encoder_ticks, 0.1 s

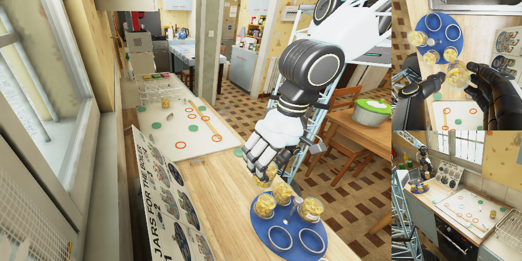R joints -25 62 -47 104 64 45 -11, 706 -112 228, 1 -2 -100, 69 -72 2, 53, tips 0 -37 176, 30 30 177, 0 39 179, -30 29 177. Torso joints 873. Camera 1113 -154 589, -75 -34 -57, -43 90 2
1766,2752,1512,3231,2775,2556,1921,53,0,-37,176,30,30,177,0,39,179,-30,29,177,873

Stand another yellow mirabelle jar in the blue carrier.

1732,2788,1520,3170,2769,2571,2008,38,0,-29,174,30,30,177,0,27,177,-30,28,177,874
